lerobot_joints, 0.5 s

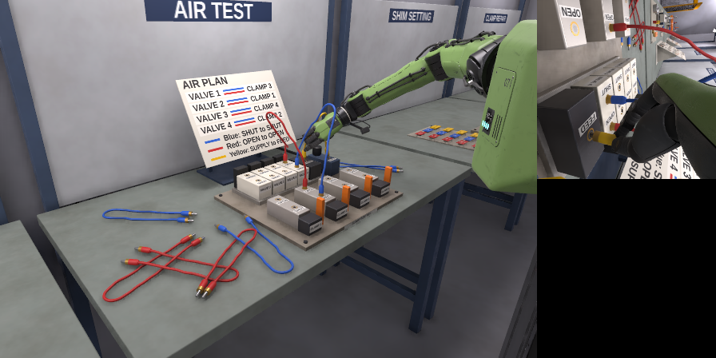R joints -35 89 72 39 14, 466 -572 975, 70 -26 -67, 35 94 0, 0, tips 20 40 124, 21 55 125, 6 32 89, -10 37 104. Torso joints 746. Base. Camera 358 613 1361, 18 -90 -39, -98 -20 0
{"j1.pos": -35.1, "j2.pos": 89.1, "j3.pos": 72.4, "j4.pos": 38.5, "j5.pos": 13.7, "grip.pos": 0, "thumb_x.pos": 19.6, "thumb_y.pos": 39.8, "thumb_z.pos": 124.3, "index_x.pos": 20.7, "index_y.pos": 54.6, "index_z.pos": 125.1, "middle_x.pos": 5.7, "middle_y.pos": 31.9, "middle_z.pos": 89.0, "ring_x.pos": -10.1, "ring_y.pos": 37.4, "ring_z.pos": 104.3, "t1.pos": 746.1, "forward.pos": 0.0, "left.pos": 0.0, "turn_left.pos": 0.0}

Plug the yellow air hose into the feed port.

{"j1.pos": -35.2, "j2.pos": 89.1, "j3.pos": 72.4, "j4.pos": 38.5, "j5.pos": 13.7, "grip.pos": 0, "thumb_x.pos": 19.9, "thumb_y.pos": 41.0, "thumb_z.pos": 123.6, "index_x.pos": 20.7, "index_y.pos": 54.3, "index_z.pos": 125.0, "middle_x.pos": 5.6, "middle_y.pos": 33.2, "middle_z.pos": 91.3, "ring_x.pos": -10.2, "ring_y.pos": 37.2, "ring_z.pos": 105.0, "t1.pos": 746.1, "forward.pos": 0.0, "left.pos": 0.0, "turn_left.pos": 0.0}
